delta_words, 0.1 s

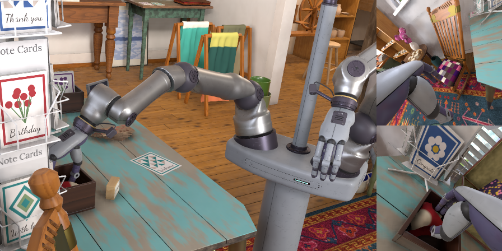R -270 679 1175, -3 100 -2, -79 -3 -61, 40, tips 16 23 137, 25 80 138, 6 79 138, -14 80 134. L 406 530 1135, 3 100 6, 37 -7 93, 85, tips 17 -1 137, 27 -102 138, 6 -103 138, -16 -103 134. Camera 748, 4 38 93, 99 -11 0

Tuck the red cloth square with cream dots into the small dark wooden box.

R up 2 away 1 tipaway 0 open 1t500500500i500500500m500501500r500500500 L open 1t500500500i500500500m500500500r500500500
